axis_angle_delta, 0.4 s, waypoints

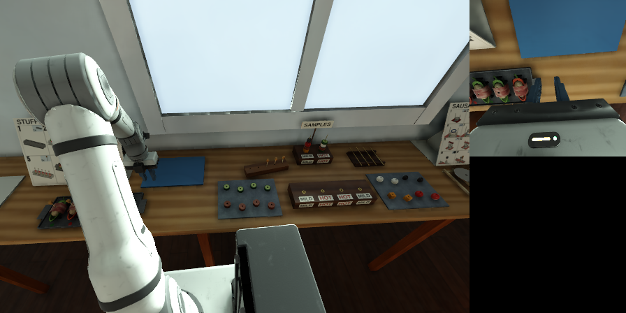R 202 -487 934, 0 0 -100, -100 3 0, 26. Base. Head -96 45. Camera -85 69 1573, -7 -70 -71, -99 10 0

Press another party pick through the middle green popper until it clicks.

position: -14.5 -2.7 0.3; rotation: -0.05 1.00 -0.06 0.4
base: 0.0 0.0 0.0
